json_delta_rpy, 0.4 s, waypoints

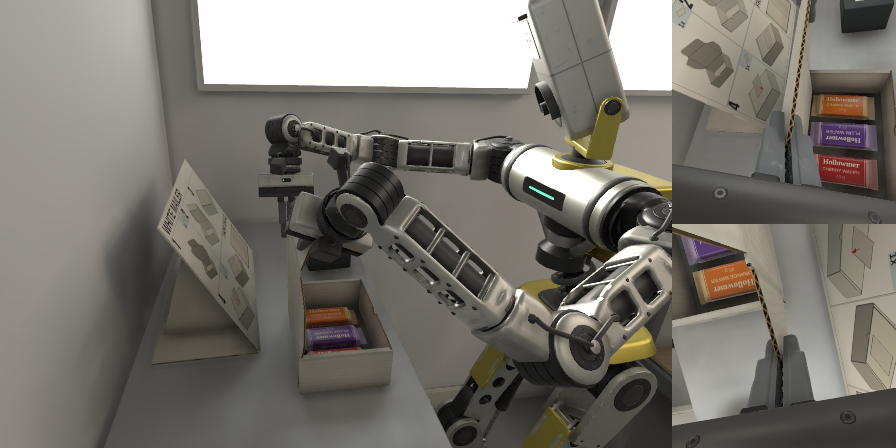R 580 -153 172, 2 31 -95, 100 -4 1, 2. L 577 85 256, 22 -75 -62, -93 4 -38, 2. Base. Camera 677 694 551, -21 -90 -39, -98 22 3

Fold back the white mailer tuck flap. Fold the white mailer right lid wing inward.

{"right": {"position": {"x": -0.4, "y": 0.0, "z": 0.0}, "rotation": {"roll": 0.0, "pitch": 0.4, "yaw": 0.0}, "grip": 0.00}, "left": {"position": {"x": -10.0, "y": 0.5, "z": -6.5}, "rotation": {"roll": -0.4, "pitch": -17.9, "yaw": 0.1}, "grip": 0.00}, "base": {"forward": 0.1, "left": 0.0, "turn_left": 0.0}}
